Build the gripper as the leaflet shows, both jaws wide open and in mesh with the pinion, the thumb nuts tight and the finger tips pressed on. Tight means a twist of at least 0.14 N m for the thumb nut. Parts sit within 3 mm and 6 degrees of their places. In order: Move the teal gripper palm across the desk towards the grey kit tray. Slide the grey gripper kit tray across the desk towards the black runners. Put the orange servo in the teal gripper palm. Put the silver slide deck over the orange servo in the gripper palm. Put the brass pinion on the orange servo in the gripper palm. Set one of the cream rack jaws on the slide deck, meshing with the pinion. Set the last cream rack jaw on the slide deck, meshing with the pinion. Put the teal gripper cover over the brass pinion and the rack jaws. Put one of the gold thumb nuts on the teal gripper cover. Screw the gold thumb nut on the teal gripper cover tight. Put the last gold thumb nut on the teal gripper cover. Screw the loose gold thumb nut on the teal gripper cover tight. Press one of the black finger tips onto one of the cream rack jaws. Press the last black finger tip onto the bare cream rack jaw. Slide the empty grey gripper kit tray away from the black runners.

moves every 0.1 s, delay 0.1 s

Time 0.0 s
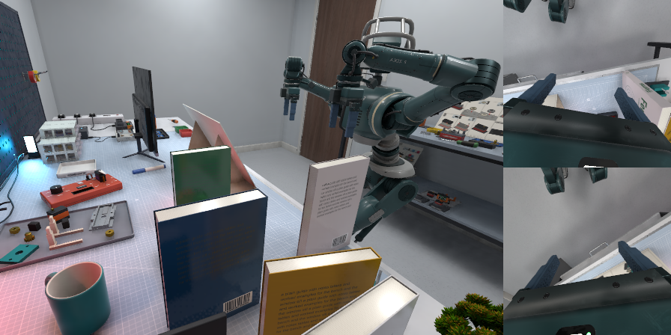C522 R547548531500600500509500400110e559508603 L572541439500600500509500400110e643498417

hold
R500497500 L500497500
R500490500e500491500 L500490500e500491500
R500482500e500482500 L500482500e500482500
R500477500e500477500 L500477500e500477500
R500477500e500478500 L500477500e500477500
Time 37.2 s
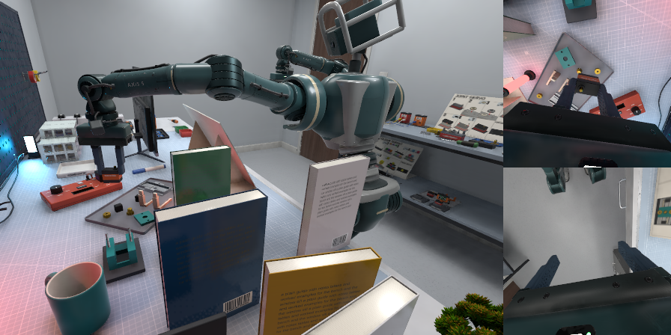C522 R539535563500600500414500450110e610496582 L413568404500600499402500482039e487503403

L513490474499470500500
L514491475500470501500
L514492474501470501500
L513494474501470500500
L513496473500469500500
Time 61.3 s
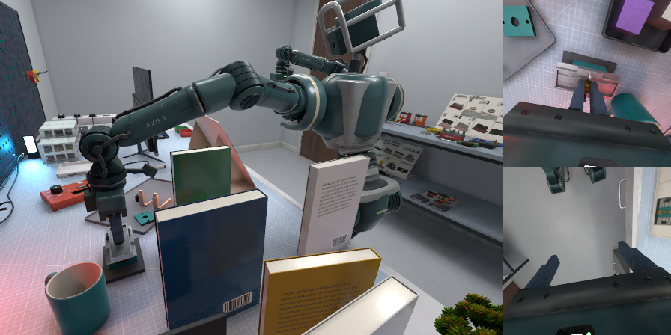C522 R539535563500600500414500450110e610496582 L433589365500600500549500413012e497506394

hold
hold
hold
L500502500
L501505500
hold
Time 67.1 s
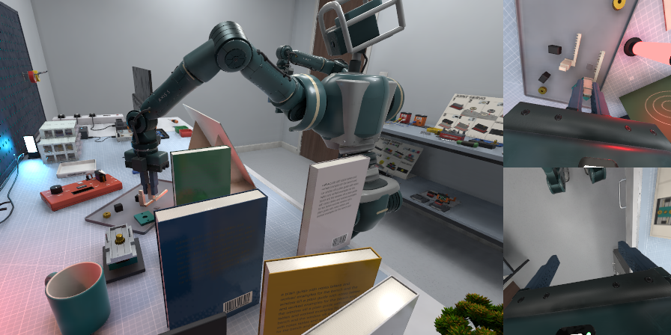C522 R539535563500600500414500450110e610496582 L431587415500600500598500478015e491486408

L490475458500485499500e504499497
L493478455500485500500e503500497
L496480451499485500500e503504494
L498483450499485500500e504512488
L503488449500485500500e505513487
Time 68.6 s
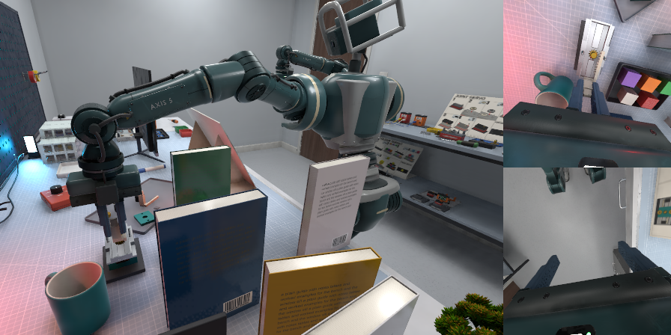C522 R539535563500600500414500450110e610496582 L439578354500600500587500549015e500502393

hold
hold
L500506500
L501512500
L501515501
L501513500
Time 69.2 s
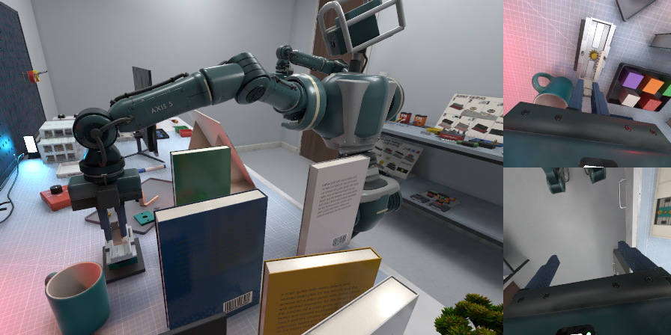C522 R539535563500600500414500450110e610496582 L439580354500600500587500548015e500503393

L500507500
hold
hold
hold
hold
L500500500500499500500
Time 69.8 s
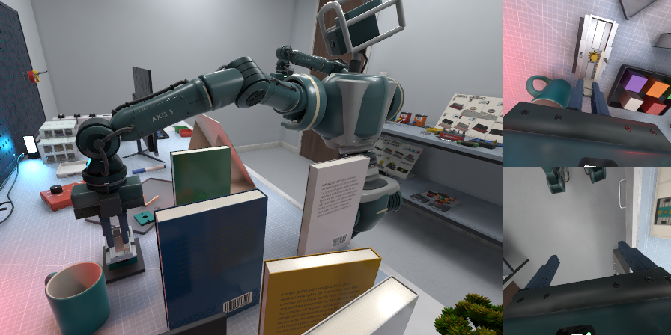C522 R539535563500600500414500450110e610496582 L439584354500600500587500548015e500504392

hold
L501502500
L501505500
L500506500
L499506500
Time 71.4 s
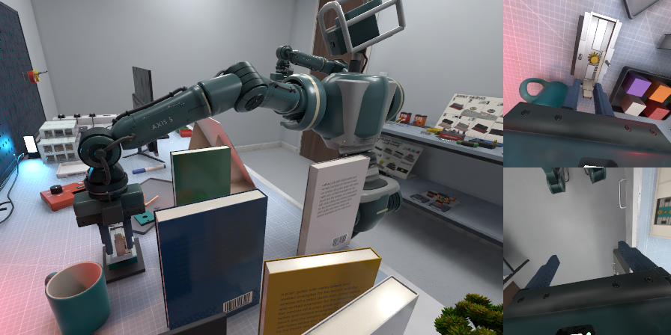C522 R539535563500600500414500450110e610496582 L439588354500600500587500549030e499507392

L500493499
L500484499
L499472503500502500500
L497463512500505500500
L494465525500509500500
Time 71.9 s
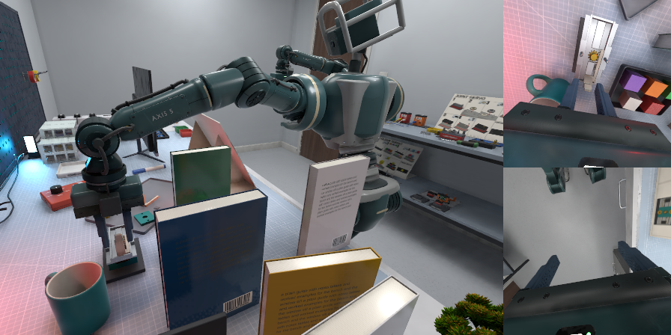C522 R539535563500600500414500450110e610496582 L439581354500600500587500548031e500503393

L491476539500513499500
L488487549501515499500e498478511
L486495553501516499500
L487501554501516499500
L488506553501516499500
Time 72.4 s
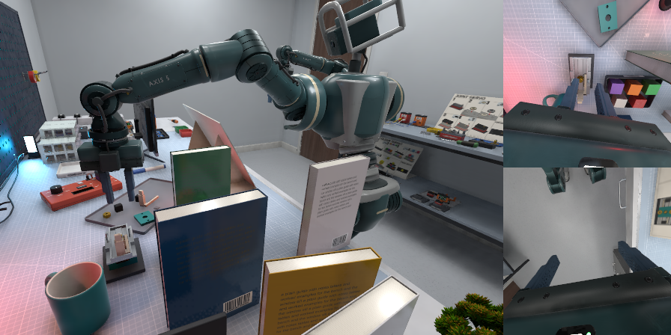C522 R539535563500600500414500450110e610496582 L433570375501600500596499527031e501491397

L489509552501516500500
L489511552500516501500
L489513552500517501500
L489516551501516501500
L489521548501516501500
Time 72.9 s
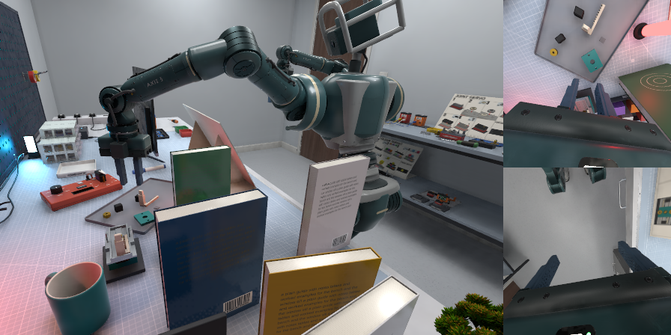C522 R539535563500600500414500450110e610496582 L426574403501600500600499496031e495490402

L490526543500516501500
L492527532500513501500
L496524518500508500500
L498516506
L500508501
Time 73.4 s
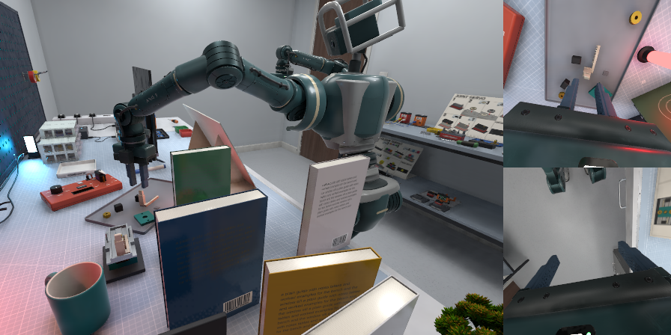C522 R539535563500600500414500450110e610496582 L421587422500600500596500472031e486497406

hold
hold
hold
hold
L500505502
L501510504
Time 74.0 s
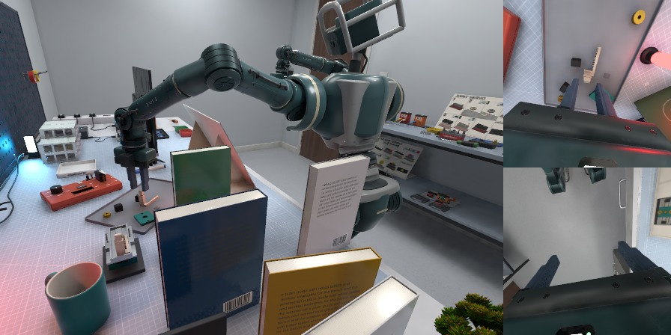C522 R539535563500600500414500450110e610496582 L421589423500600500596500472031e485498407

L500516503
L500518502
L500516500
L500512499
L500507500
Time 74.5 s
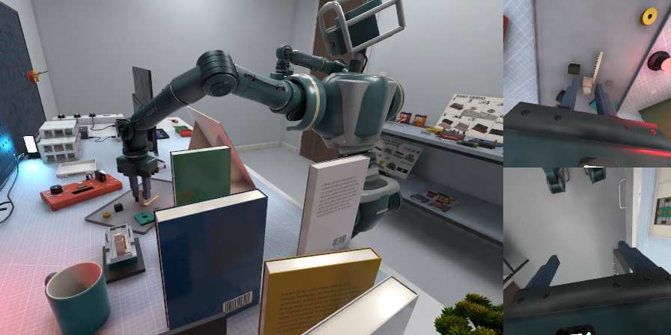C522 R539535563500600500414500450110e610496582 L421597424500600500596500472031e483501408

hold
L500500500
hold
L500500500500500500469
L500500500
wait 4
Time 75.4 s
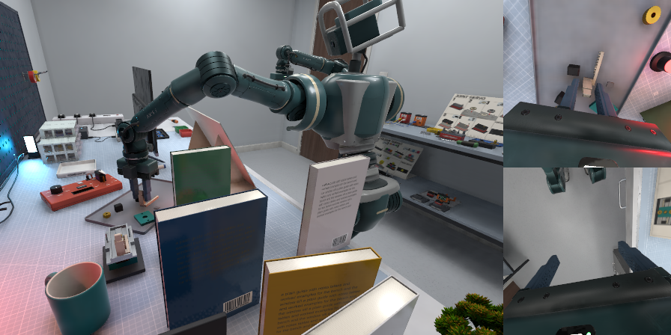C522 R539535563500600500414500450110e610496582 L421598424500600500596500472029e482502408

hold
hold
L500498500
L500490500500503500500
L499481500500508501500
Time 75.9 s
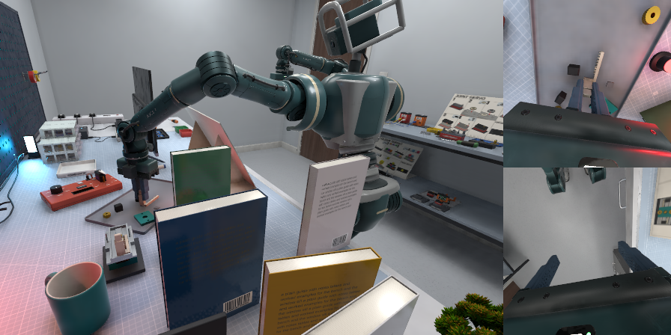C522 R539535563500600500414500450110e610496582 L421598424500600500596500471015e482502408

L500473496500517501500
L502470492500526500500
L501471487500530500500
L500473485500531501500
L500474482500531501500
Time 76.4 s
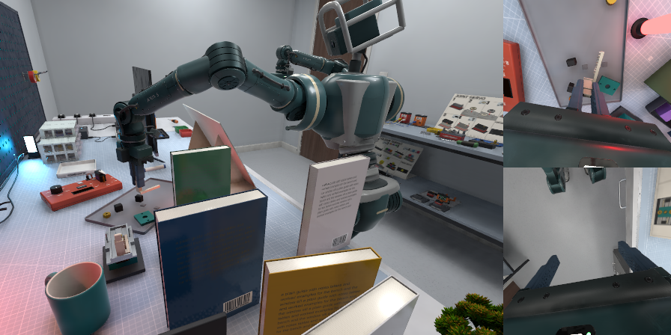C522 R539535563500600500414500450110e610496582 L421583420499600500576501436015e488497404

L500476480499531501500
L500477477499531501500
L500479477499531500500
L500481476499531500500
L501482475498531500500
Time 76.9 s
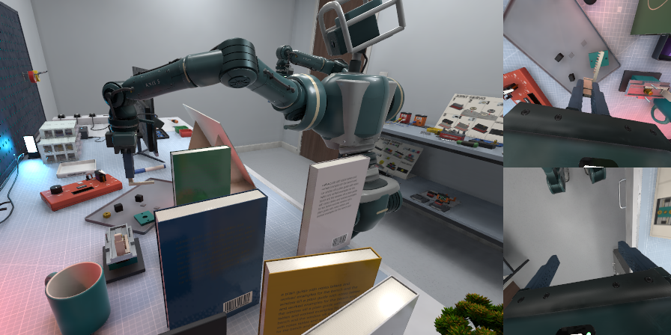C522 R539535563500600500414500450110e610496582 L421571409497600500529501404015e495495399

L501485472498531500500
L501488471499531500500
L502491469500531499500
L504494468499531499500
L505497468499531499500
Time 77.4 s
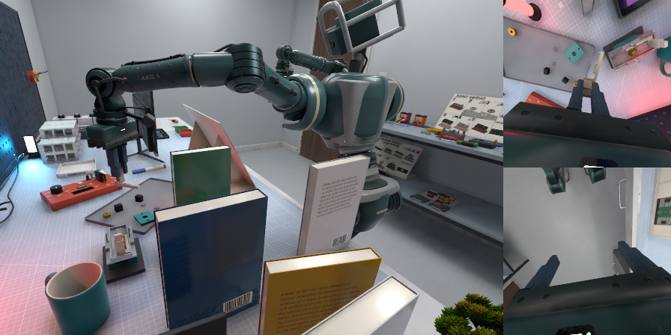C522 R539535563500600500414500450110e610496582 L423564393498600500472500404015e499497395

L506500469499531499500
L507505470499532499500
L507510472500531499500
L505518478500530499500
L502525486499527499500e498511499
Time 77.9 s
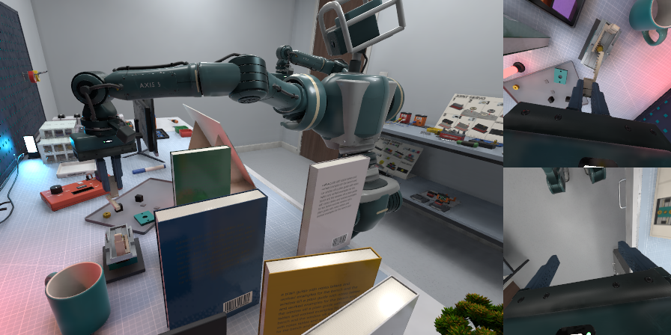C522 R539535563500600500414500450110e610496582 L427567378500600501424500435015e501503392

L500526494499517500500
L500522498
L501513500
hold
L500500500500500500500
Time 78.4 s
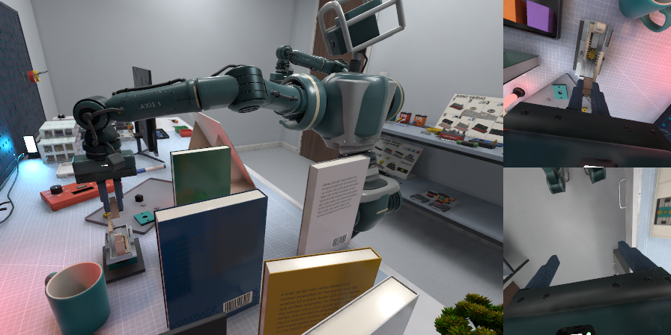C522 R539535563500600500414500450110e610496582 L427577375500600500413500451015e500508392

hold
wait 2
L500506500
L500513501500501500500
L500515501
L499512500
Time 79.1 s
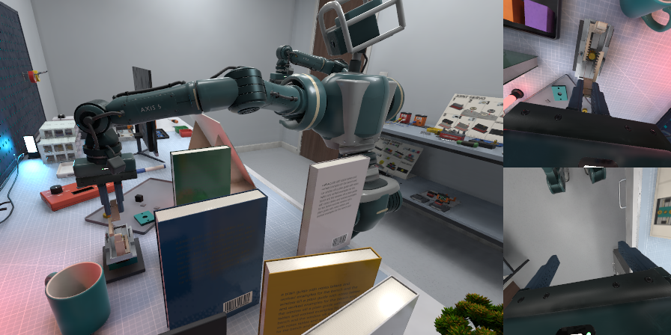C522 R539535563500600500414500450110e610496582 L427580375500600500412500452015e499509392

L500507500
hold
L500500500
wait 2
L500500499
L501500499
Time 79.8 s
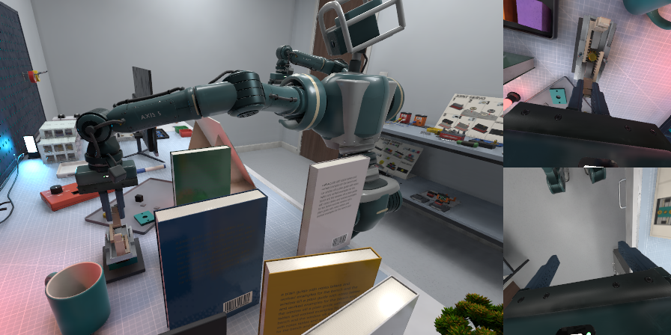C522 R539535563500600500414500450110e610496582 L427583375500600500412500452015e499510392

L501502499
L501505499
L500506500
L500506500
L500506500
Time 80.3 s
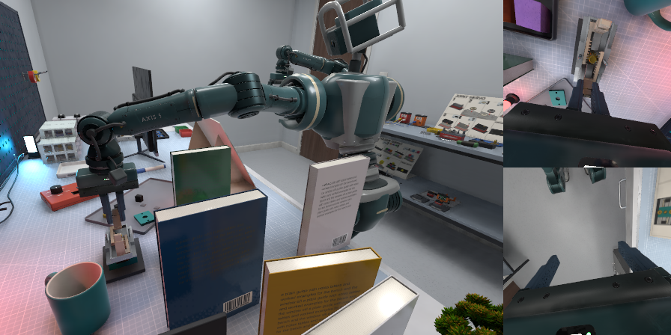C522 R539535563500600500414500450110e610496582 L428585375500600500412500452015e499511391

L501506500
hold
hold
hold
hold
hold
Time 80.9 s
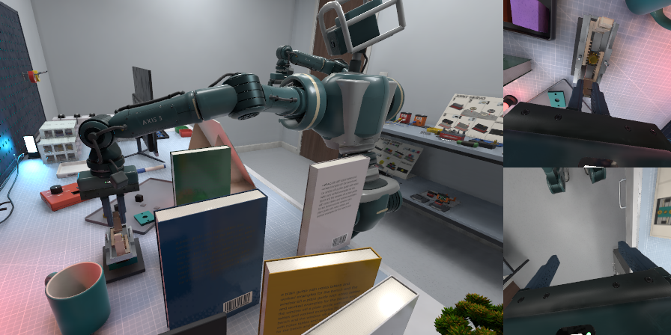C522 R539535563500600500414500450110e610496582 L428586375500600500412499452015e499512391

L500503500500500499540
L500503500500500499540
L500503500500500500540
L500501500500500500539
L501499500500500500500
hold
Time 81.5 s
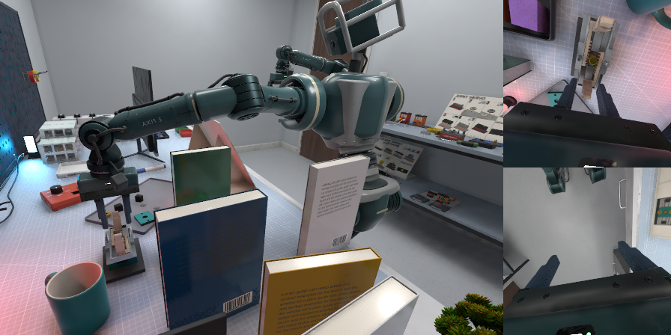C522 R539535563500600500414500450110e610496582 L428587375500600499412500452042e499512392

hold
hold
L500494500
L499484500
L500475500500496500500
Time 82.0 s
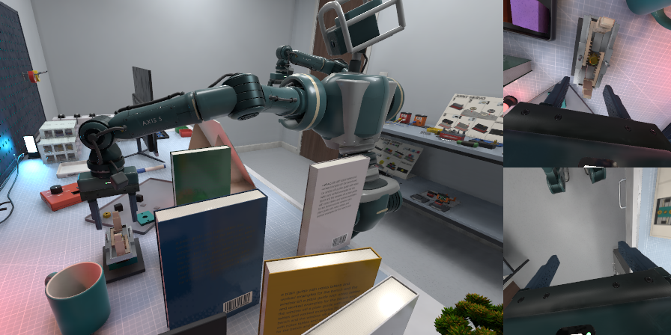C522 R539535563500600500414500450110e610496582 L428586375500600500412500452063e499511391

L501468501500488500500
L501468506500480499500
L499471514501474499500
L498478521501471498500
L499485527500470498500e497483507
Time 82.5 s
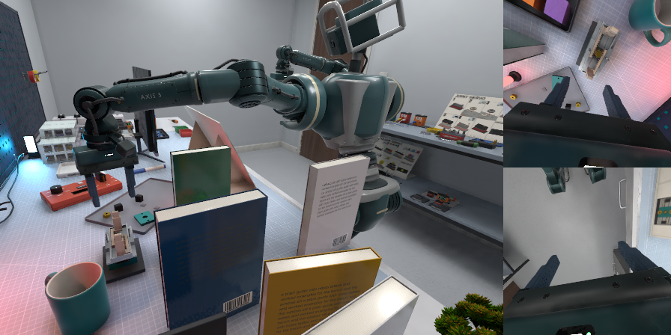C522 R539535563500600500414500450110e610496582 L428571378501600500428501431063e500504392

L500494531500470497500
L501502532500469498500
L502510531500469499500
L503515528499469499500
L504520524499469500500
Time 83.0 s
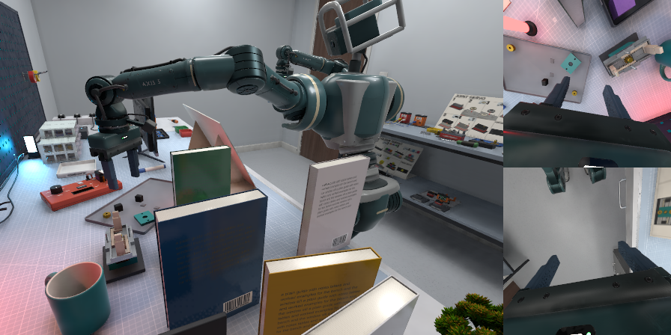C522 R539535563500600500414500450110e610496582 L427569393504600501476502403063e499498395

L505525520499470501500
L505528515499470501500
L504530512499470502500
L503532509499469502500
L503533505500469502500
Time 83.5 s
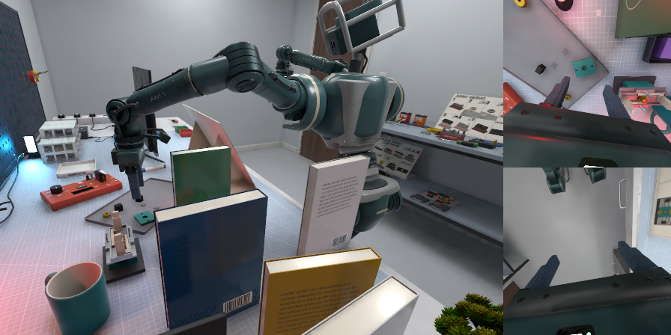C522 R539535563500600500414500450110e610496582 L429582403502600500532500405063e497497396

L502530503500474501500
L501524501500481501500
L500516500500489500500
hold
L500501500
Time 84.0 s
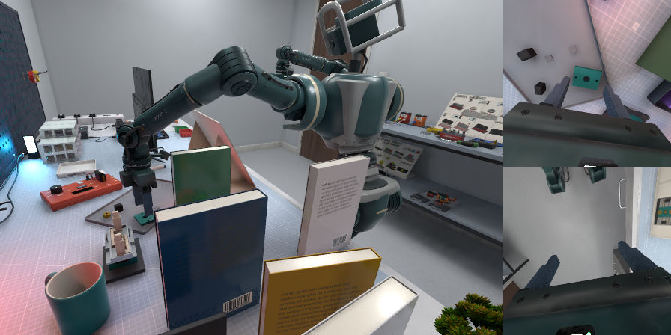C522 R539535563500600500414500450110e610496582 L430596405500600500568500427063e493500398

hold
hold
hold
L500508501
L500515502
L500517502
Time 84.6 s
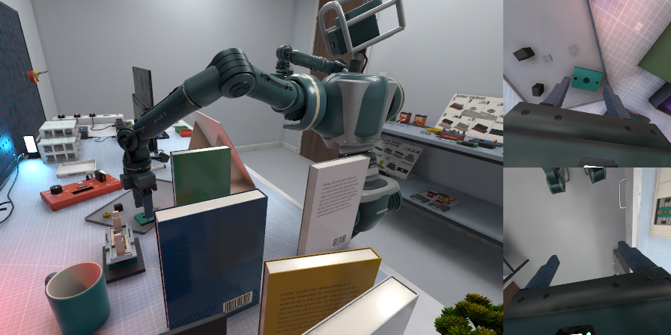C522 R539535563500600500414500450110e610496582 L430599405500600501568500427063e493500399

L500514501
L500508500
L500504500
hold
hold
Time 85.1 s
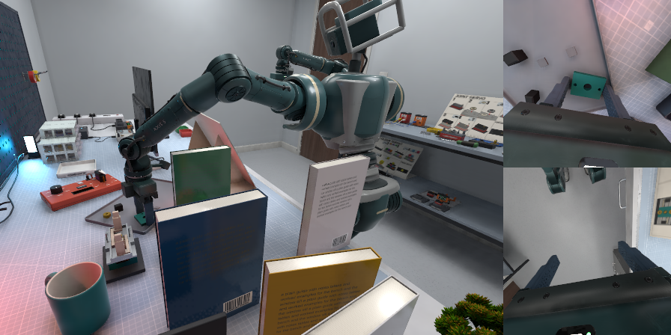C522 R539535563500600500414500450110e610496582 L430604405500600500568500427063e490503400

L500500500500500501460
L500500500500500501460
L500500500500500500460
L500500500500500500490
L500498500500499500490
L500489500500497500490
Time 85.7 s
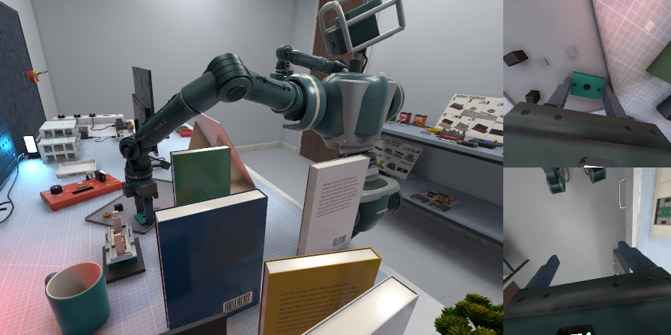C522 R539535563500600500414500450110e610496582 L430604406500600500568501427056e491503400

L499479499500495500500
L499473497500489500500
L498471494500484499500
L497470490501481499500
L497471487501481499500
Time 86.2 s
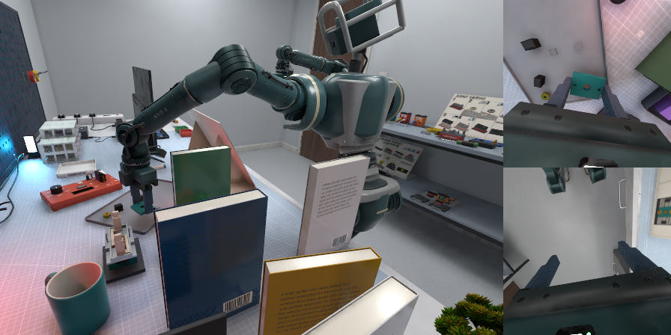C522 R539535563500600500414500450110e610496582 L429593404500600500579500438056e494498399

L498472484501481499500
L498473482500481499500
L498474480500481500500
L498476478500481500500
L498479476500481500500
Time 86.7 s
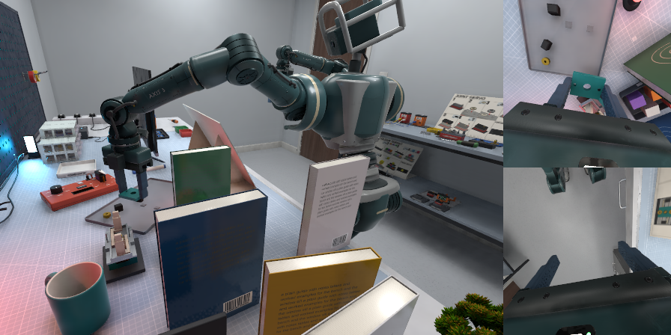C522 R539535563500600500414500450110e610496582 L429578395501600502595500470056e498493398

L499482474500481500500
L501485472500481500500
L502488472499481500500
L503493471499481500500
L504498469499481500500
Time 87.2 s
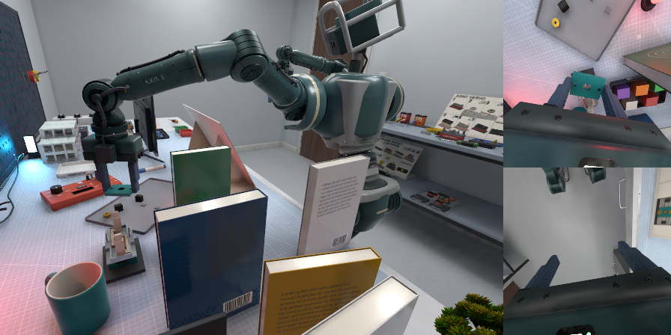C522 R539535563500600500414500450110e610496582 L429569381500600502600500506056e499491398

L505504469499481500500
L506510472499481500500e497507499
L505518478499482500500
L504524485499483500500
L502526493500489500500
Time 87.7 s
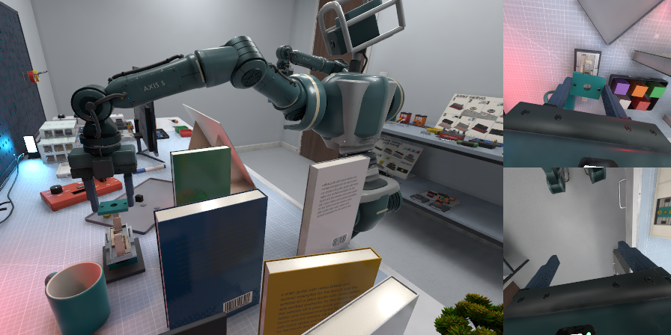C522 R539535563500600500414500450110e610496582 L432572366500600501592500540056e498495397

L500523497
L499514499
hold
hold
hold
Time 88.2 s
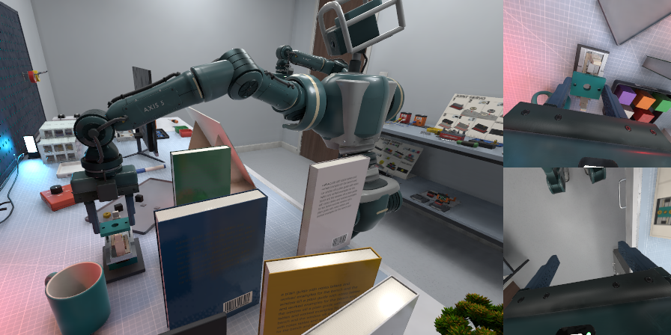C522 R539535563500600500414500450110e610496582 L433582364500600500587500549056e496501396

hold
L502502501
L503504501
L502505500
L501505500
L500506500
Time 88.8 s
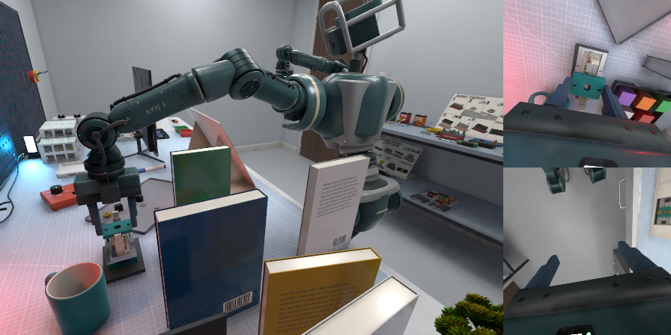C522 R539535563500600500414500450110e610496582 L434584364500600501587500549056e497501396

L500506500
hold
hold
hold
L500505500
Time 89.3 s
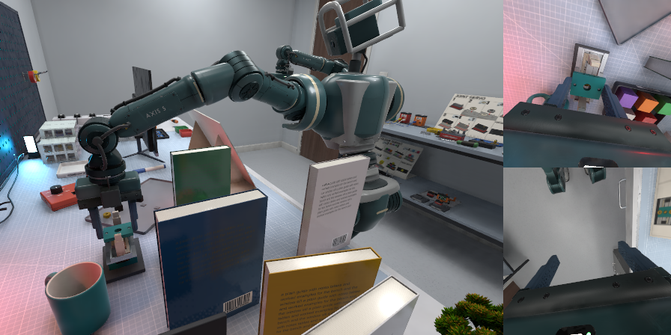C522 R539535563500600500414500450110e610496582 L434585364500600500587500548056e496502396

L501510500
L500511501
L500508501
hold
L501501500
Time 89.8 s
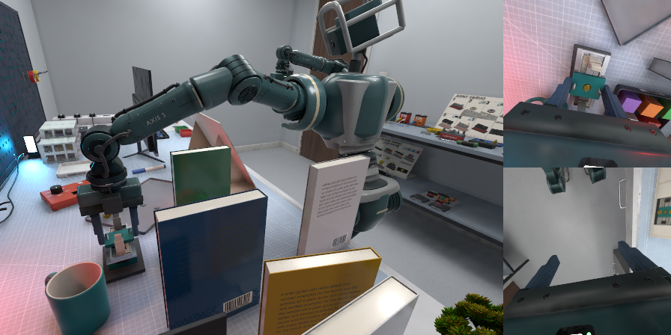C522 R539535563500600500414500450110e610496582 L434589365500600500587500548056e496504395

hold
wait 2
L501501500500500499514
L501501500500500499509
L500501500500500500500
hold
